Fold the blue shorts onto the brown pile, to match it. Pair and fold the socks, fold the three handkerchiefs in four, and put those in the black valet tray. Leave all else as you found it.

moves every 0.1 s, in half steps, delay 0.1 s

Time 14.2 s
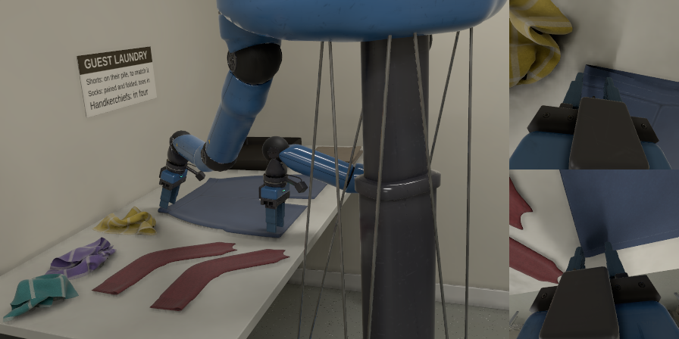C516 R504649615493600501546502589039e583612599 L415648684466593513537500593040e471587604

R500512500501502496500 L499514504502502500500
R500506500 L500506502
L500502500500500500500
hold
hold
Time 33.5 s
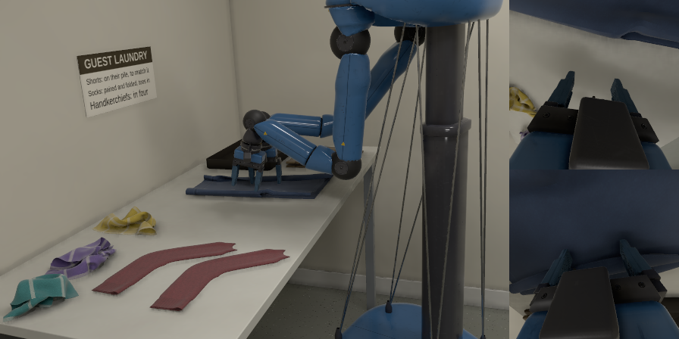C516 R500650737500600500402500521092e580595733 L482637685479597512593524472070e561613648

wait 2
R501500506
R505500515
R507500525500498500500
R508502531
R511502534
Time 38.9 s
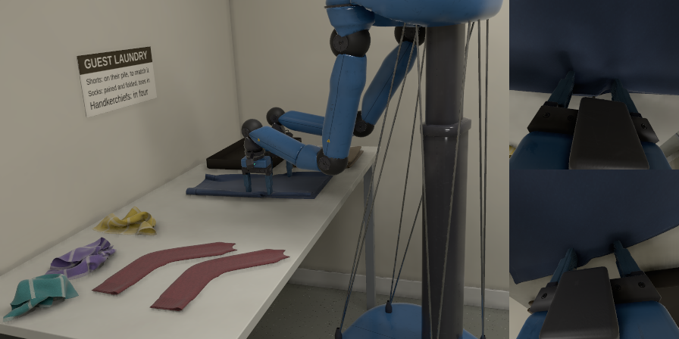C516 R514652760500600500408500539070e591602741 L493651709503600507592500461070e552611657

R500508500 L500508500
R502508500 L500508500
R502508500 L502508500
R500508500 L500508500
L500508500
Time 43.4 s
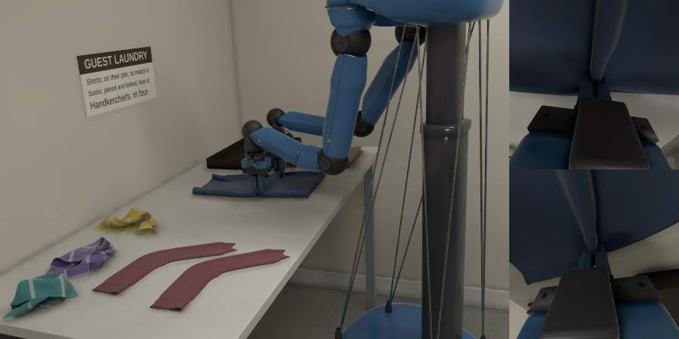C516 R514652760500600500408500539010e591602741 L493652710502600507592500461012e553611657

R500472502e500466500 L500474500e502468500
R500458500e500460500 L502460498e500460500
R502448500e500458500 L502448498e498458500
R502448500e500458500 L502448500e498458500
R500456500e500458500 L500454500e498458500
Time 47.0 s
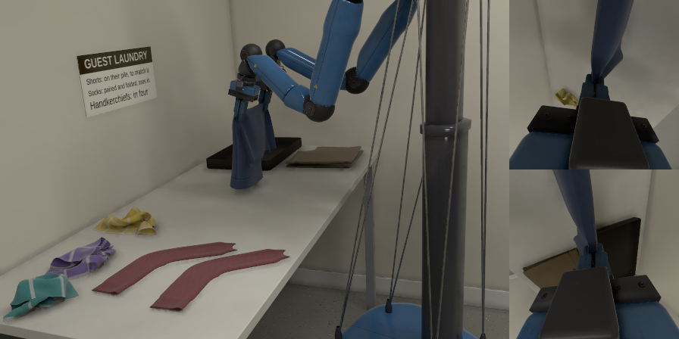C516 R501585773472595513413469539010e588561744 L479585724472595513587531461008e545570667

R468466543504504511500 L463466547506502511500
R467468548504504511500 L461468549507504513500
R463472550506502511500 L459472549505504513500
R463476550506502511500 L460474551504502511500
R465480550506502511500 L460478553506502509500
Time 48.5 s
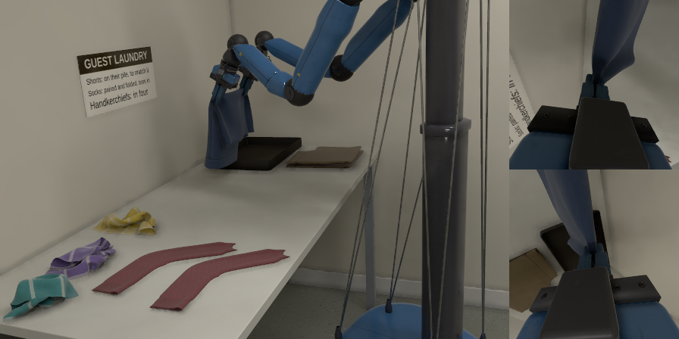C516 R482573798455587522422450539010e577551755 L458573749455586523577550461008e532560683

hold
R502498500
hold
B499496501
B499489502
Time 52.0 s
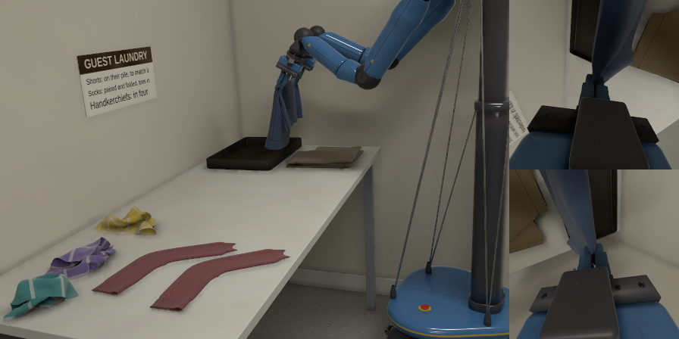C516 R539573858453587517419450530010e637551826 L520573807453586518581550470008e600560750

hold
hold
hold
hold
hold
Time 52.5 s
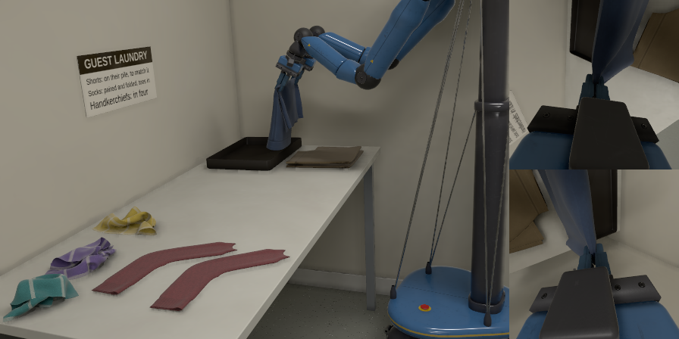C516 R538573858453587517419450530010e637551826 L519573807453587518581550470008e600560750

hold
hold
hold
hold
hold
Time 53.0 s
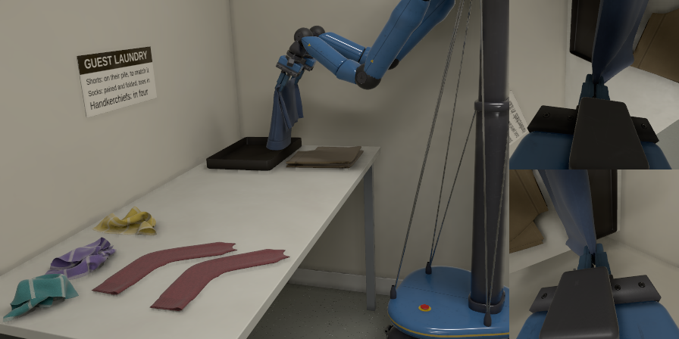C516 R538573858453587517419450530010e637551826 L520573807453587518581550470008e600560750

hold
hold
hold
hold
hold
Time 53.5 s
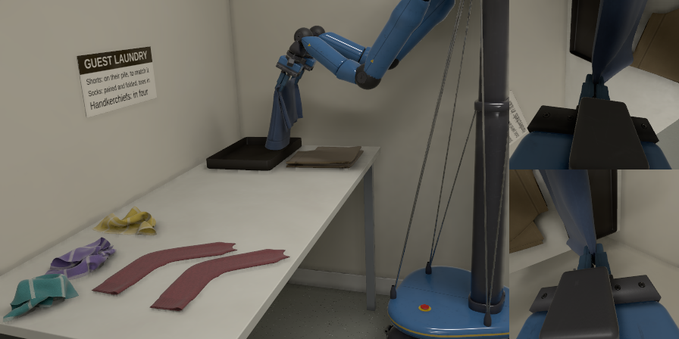C516 R538573858453587517419450530010e637551826 L520573807453587518581550470008e600560750

hold
hold
hold
hold
R492504502 L492504502
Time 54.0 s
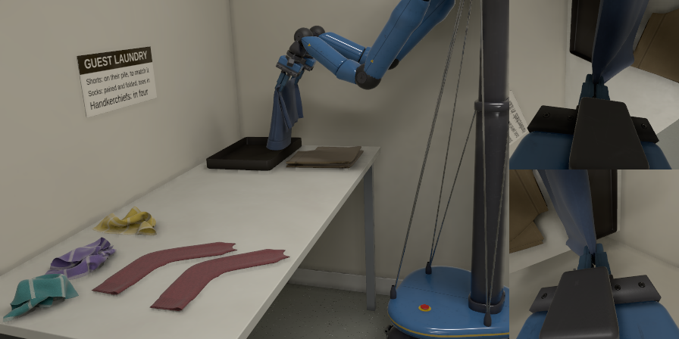C516 R538573858453587517419450530010e637551826 L520573807453587518581550470008e600560750

R481512506 L481512506
R475520507500500502500 L475520507500500502500
R475526507501500504500 L475528507
R484530503503500504500 L482532504501500504500
R498534498503500504500 L496532499501500506500
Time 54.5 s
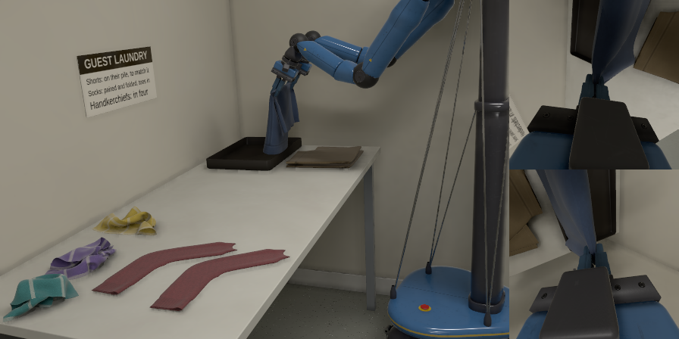C516 R533579860452586517419449530010e635549826 L514579809453586518581551470008e599558750

R517534492501500506500 L517532492501498506500
R532532487502500508500 L532532489504498507500
R538528486504500507500 L538526486504500507500
R540522486504500507500 L540522484502500508500
R542518485501500506500 L541520483501500506500
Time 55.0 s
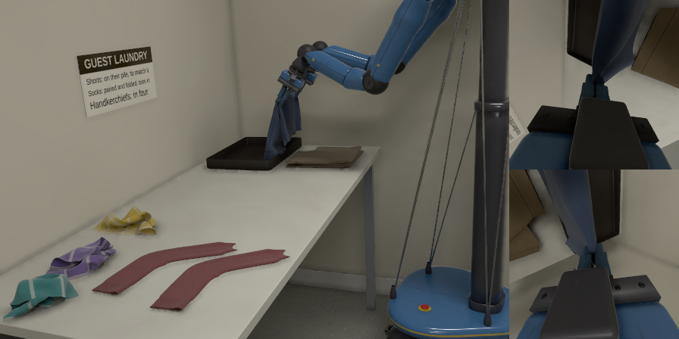C516 R539588857448583519422444529010e643556823 L520588806447583519578556472008e606564745

R541520483501500506500 L544520485503500505500
R541520483503500505500 L542520485503500505500
R541520483503500505500 L541520483501500506500
R540522486501500506500 L540522484501500506500
R538524486501500506500 L540524486501500506500
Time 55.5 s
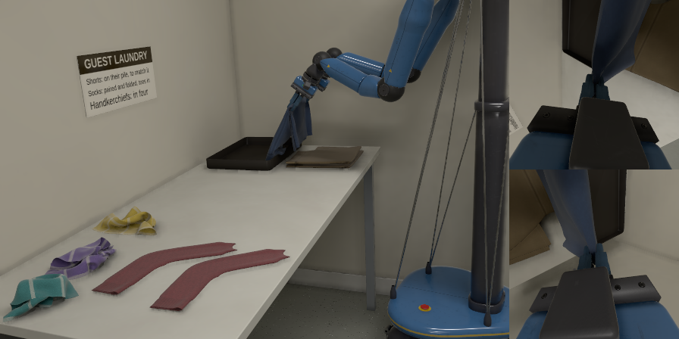C516 R550594853443579521425439528010e657566819 L531594802443579521575561473008e618571737

R538526486503500505500 L538526486504500507500
R536526486503500505500 L536526486504500507500
R534526487503500505500 L534526487501500506500
R530524488501500506500 L530524488501500506500
R525518491501500506500 L523520491
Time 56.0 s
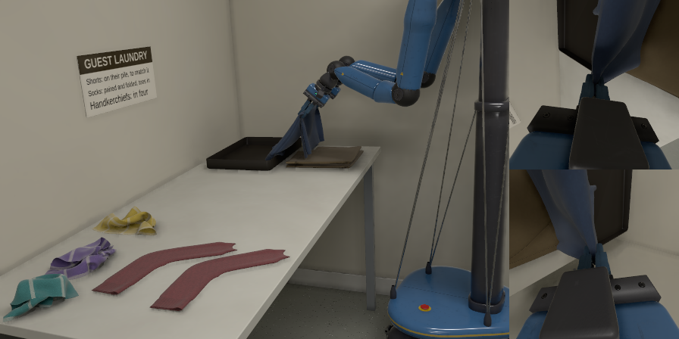C516 R560601849439576523429435526010e670571815 L541601798438576522571566474008e628574728

R517514494 L515512495502500502500
L507506496
R502502500
hold
L500498500
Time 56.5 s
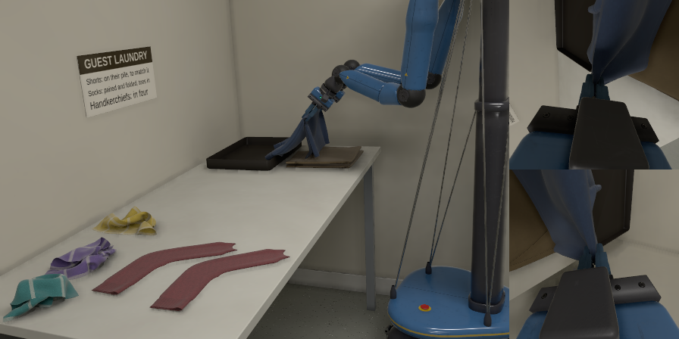C516 R563604848438575523430433526010e676573813 L544604797437574523570567475008e632575724

hold
hold
L502498500
R502496500 L502498502
hold
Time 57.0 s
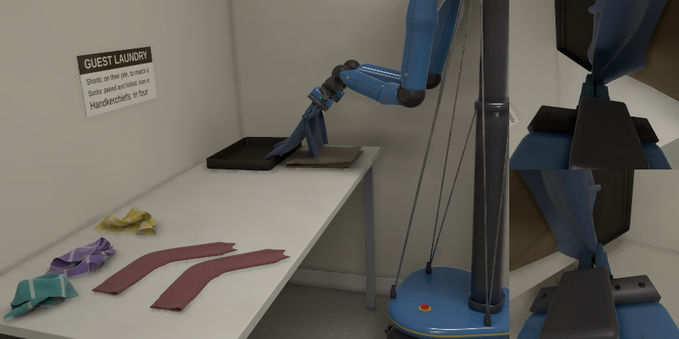C516 R563604848438575523430433526010e676573813 L544604797437575523570567475008e632575724

hold
hold
hold
hold
hold
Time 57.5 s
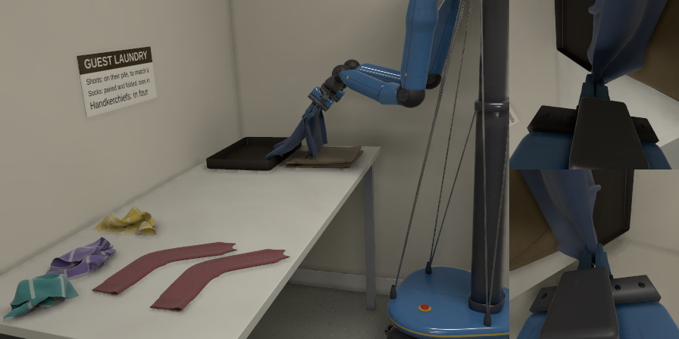C516 R563603848438575523430433526010e676573813 L544604797437575523570567475008e632575724

hold
hold
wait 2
R493500504 L492498502
R483500508 L483498506
R477498509500500502500 L477498509498500502500
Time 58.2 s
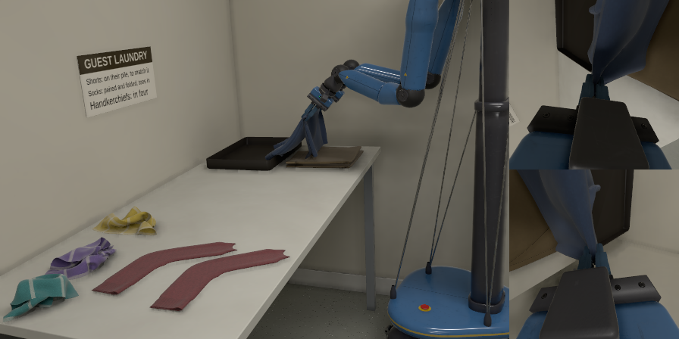C516 R562603849438575523430433526010e675573813 L543603798437574523570567475008e632575725

R479500508 L479500508
R491500504 L491500504500500502500
R506504499502500502500 L505502497
R527510490503500504500 L526510488503500504500
R543516483501500506500 L541516483503500505500
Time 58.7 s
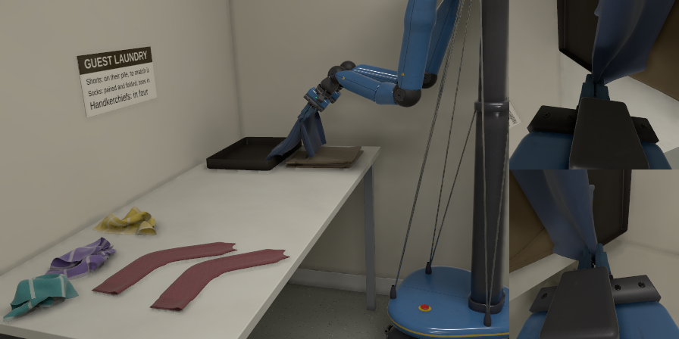C516 R560605850437574524431432525010e672572814 L541604799436574523569568474008e630575726

R547520482501500506500 L547520482501500506500
R543522483501500506500 L543522483501500506500
R538524486 L538524486
R534524487503500504500 L534524487501500504500
R532526487503500505500 L532526487503500505500
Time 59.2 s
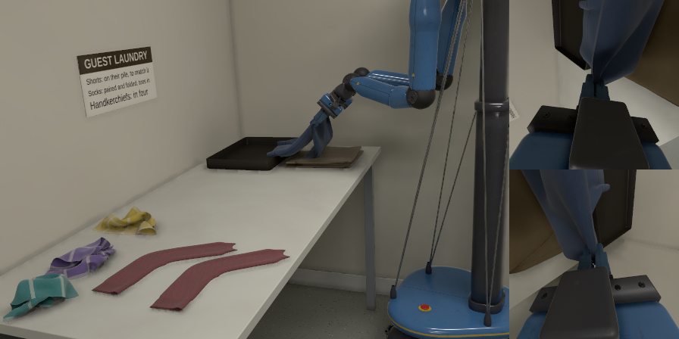C516 R572611846433570524434429525010e686575810 L553610794433570524566571475008e638576717

R532528487 L532528487503500505500
R532528489501500506500 L532526487501500506500
R532528489503500505500 L532528487501500506500
R532528489503500505500 L530530488503500505500
R530530488501500506500 L530530488503500505500
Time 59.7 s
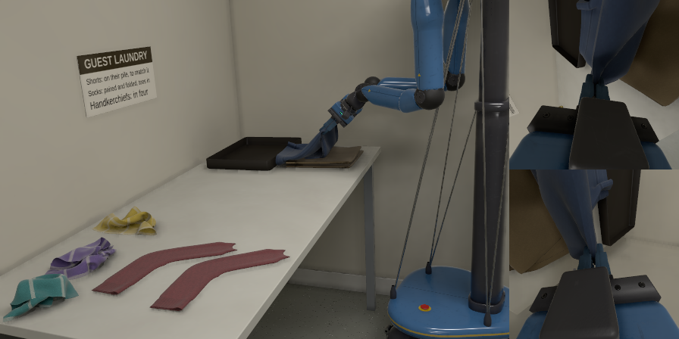C516 R579618843430567526437426523010e697576807 L561617792430567525562575477008e644575709

R528532488501500506500 L529530490501500506500
R528532488504500507500 L529532490501500506500
R529534490504500507500 L528534488503500505500
R529534490502500508500 L528534488504500507500
R527534490501500506500 L527532490504500507500
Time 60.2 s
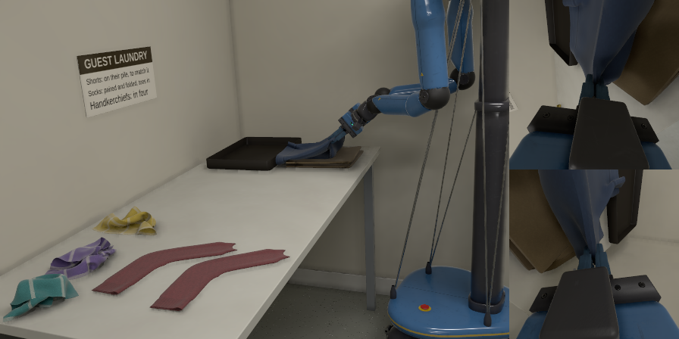C516 R587627840426562527442421521010e707575804 L569627788426562527558578478008e646574702

R527534490503500505500 L526534488502502508500
R524534489504500507500 L524534489502500508500
R525532491502500508500 L525532491503500505500
R523528491502500508500 L523528491503500505500
R521524492503500505500 L521526492501500506500
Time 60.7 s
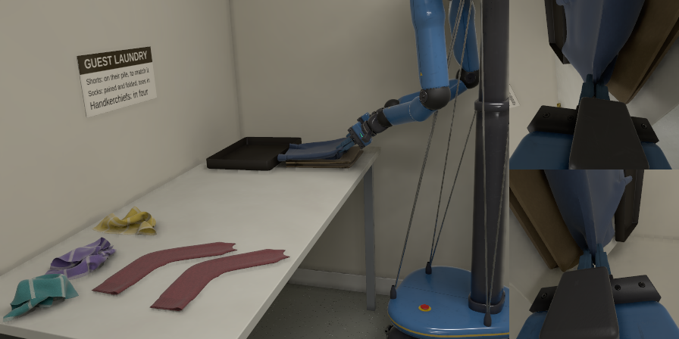C516 R595637837422556529448417519010e713574803 L576637786422556529552583480008e645574698

R517520494503500504500 L517520492501500506500
R511514496501500504500 L511512496
L505506497
R502502500
hold
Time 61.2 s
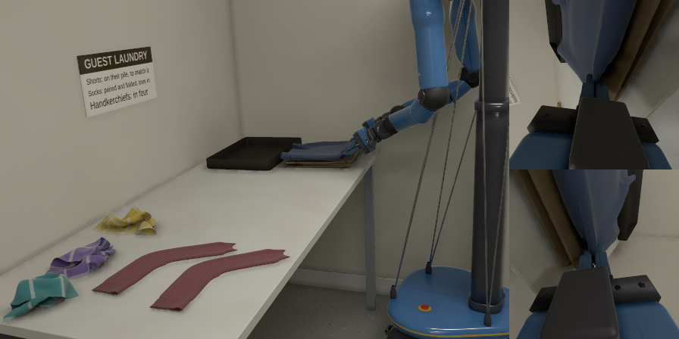C516 R598641836420552529451415518010e715574803 L580641784420553529549585481008e644574698

hold
hold
hold
R498500500 L498502500
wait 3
R500500500 L500500498
R504502497 L503502495
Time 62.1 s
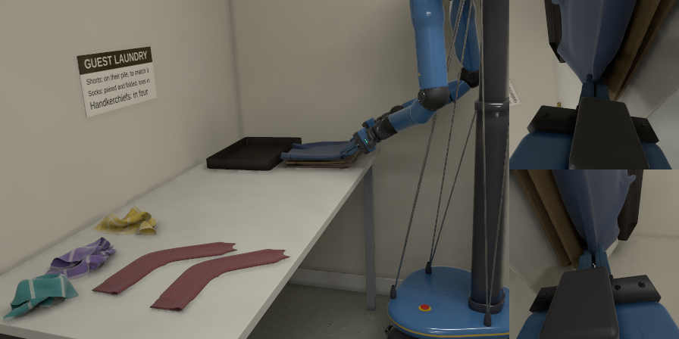C516 R598641836420553529451415518010e715574803 L579641784420553529549585481008e644574698

R507502494 L507502494
R511502494 L511502494
R511502494 L511502494502500500500
R511502492500500498500 L511502494
R509500492 L509502494
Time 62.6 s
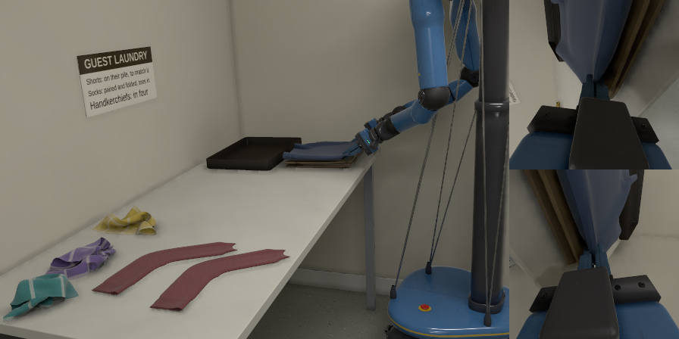C516 R601642834420553529451415518010e717573803 L582641783420553530550585482008e643573696

R505500497 L505500497
hold
hold
R502498498500500500515 L502498500500498500516
R502496498500500502520 L502496500500498500522
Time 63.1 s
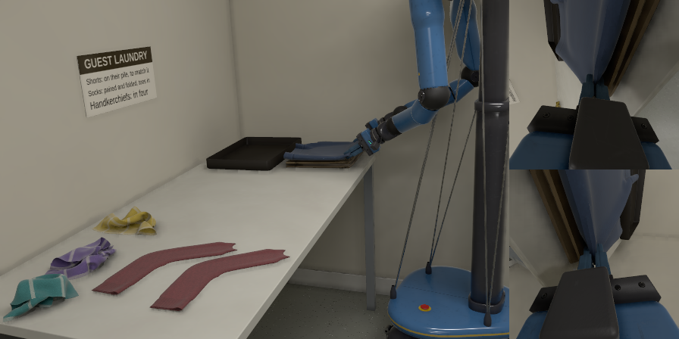C516 R601642834421553529450415519010e718573803 L583642782420553530550585482008e643573696

R502494500 L502494500
R502494500 L502494498
L502494500
R502496500 L502494500
R513494495500500498500 L513496495498500498500
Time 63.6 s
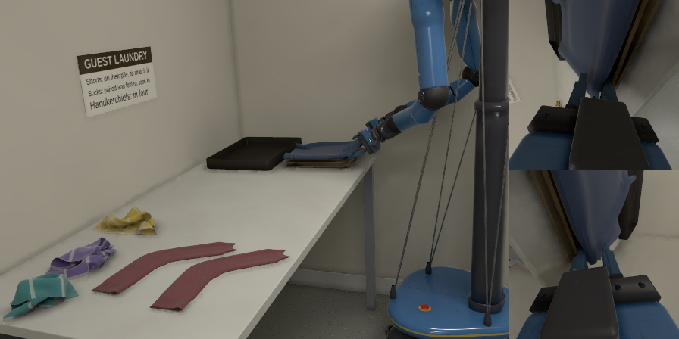C516 R602640833420553530451415518030e718573803 L583640782420553529550585482030e643573695

R527494490499500496500 L527496490497500496500
R538488484499500494500 L538490484498500492500
R543482483496500491503 L543482481498500490504
R530474486495500487500 L532474485495500487500
R512466489494500483508 L512466491492500483508
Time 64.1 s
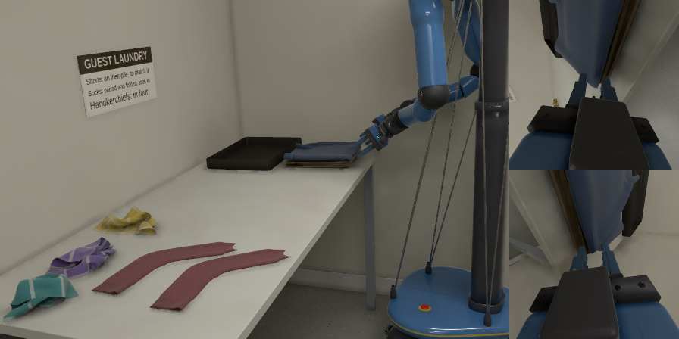C516 R611637830424558528445419520030e726570802 L592637779424558528555581480030e641572690

R500458488492500479500 L498458490492500479500
R493456485491500477500 L493454487491500477507
R491460486492500481500 L493460485494500481500
R493468487495500487500 L496470489495500487500
R498484492 L496482493
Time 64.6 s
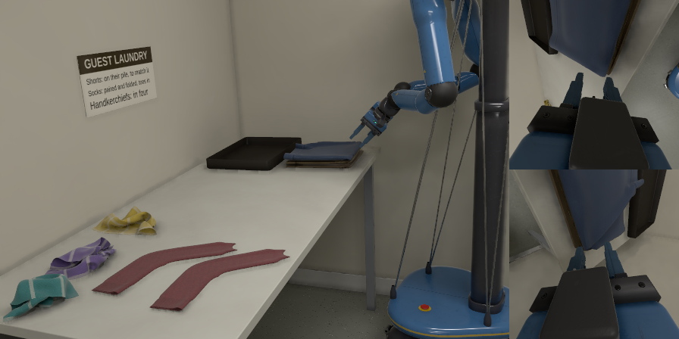C516 R610626826436573524432431525038e727570804 L591626775436573524569568475040e646570685

R500496498500500498505
L500500500
hold
hold
R500498500500500500497
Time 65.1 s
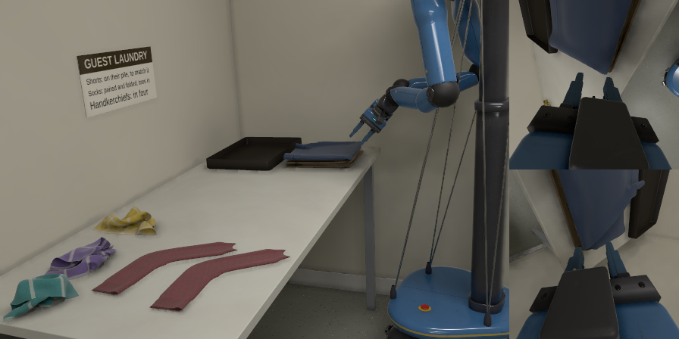C516 R610625826437574524430433526043e726571804 L591625775437574523570567474040e647570685

hold
hold
hold
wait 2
B500503500
R500500500 B500507500
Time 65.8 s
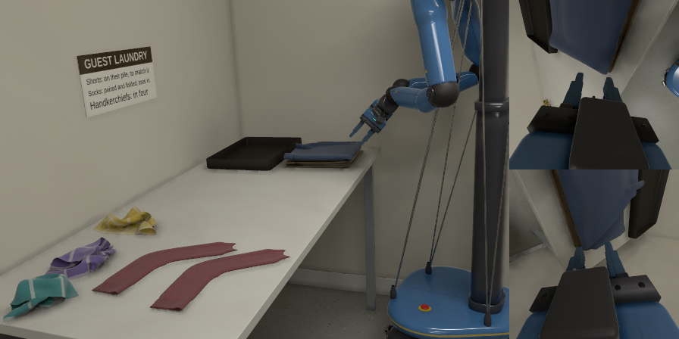C516 R610625826437574524430433526040e726571804 L591625775437574523570567475040e647570685

B500510500
B501513501
B501516501
B501519501
B500522501
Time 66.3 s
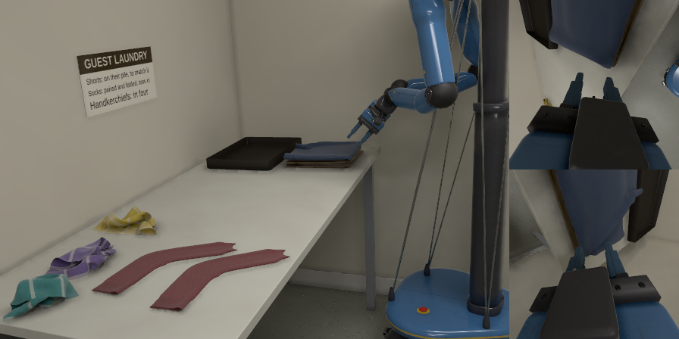C516 R607625821437574523430433525040e722571799 L588625770437574523570567475040e643570680

B501526502
B501529502
B501531502
B501534502
B501537502
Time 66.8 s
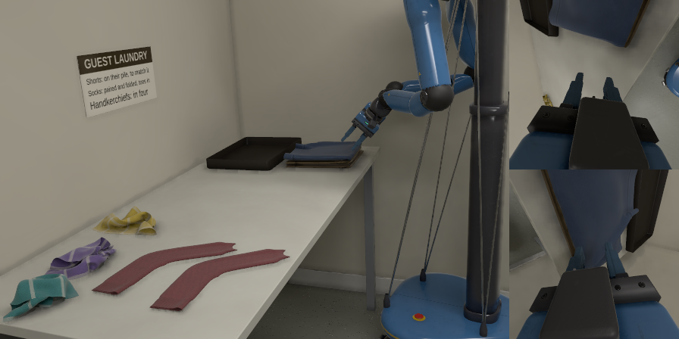C516 R598625808437574523430433525040e714571787 L579625757437574522570567475040e636570667

B501540502
B502542502
B502544502
B501546502
B501549503
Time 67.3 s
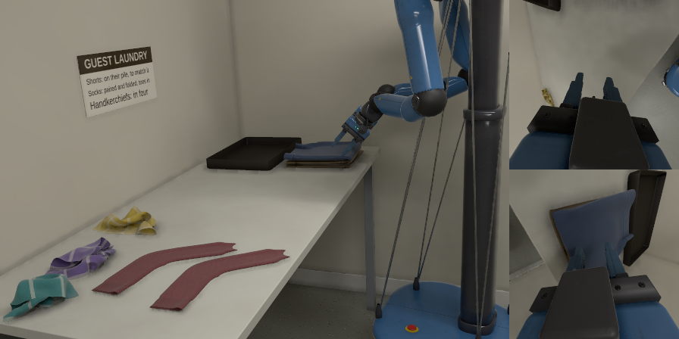C516 R585625789437574523430433524040e701571769 L567625737437574522570567476040e624570648

B502551503
B502552503
B502554503
B502556503
B502557503
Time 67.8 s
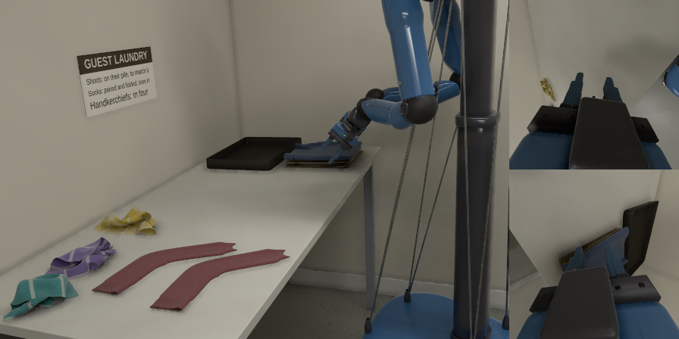C516 R568625764437574522430433524040e685571745 L551625712436574521570567476040e609570623

B501558503
B501559503
B502559503
B502560504
B502561504
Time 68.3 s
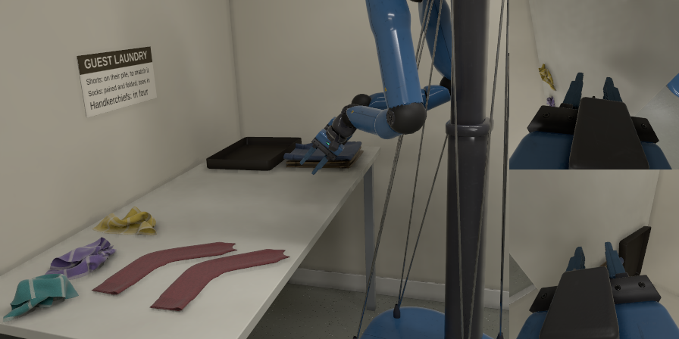C516 R550625735436574521429433523040e667571718 L533625683436574520571567477040e592570596

B502561503
B502561503
B502561503
B502561503
B502560504
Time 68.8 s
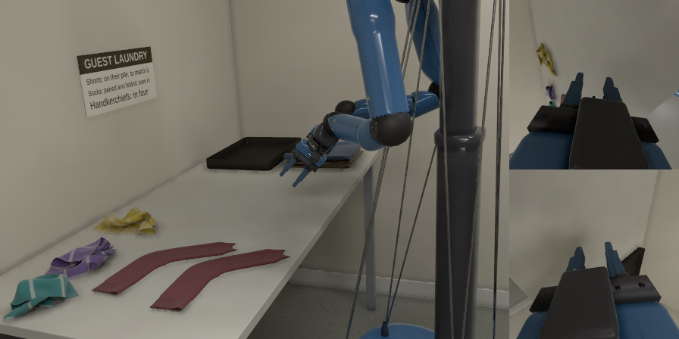C516 R531625705436574520429433522040e648571690 L515625653436574519571567478040e575570566

B502559504
B502559503
B502558503
B502557503
B502555503
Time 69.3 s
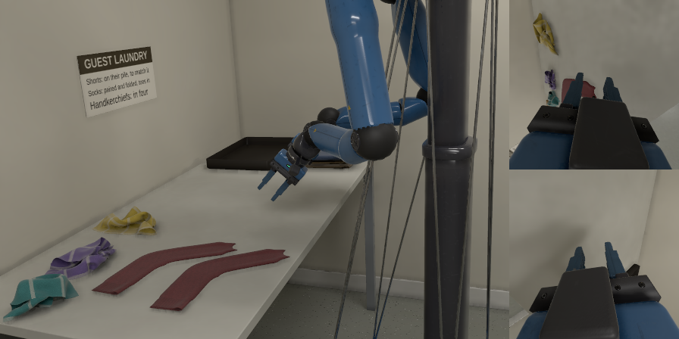C516 R513625676436574519429433521040e630571662 L498625624436574519571567479040e559570537

B501554503
B501552503
B502551503
B502548503
B502546502
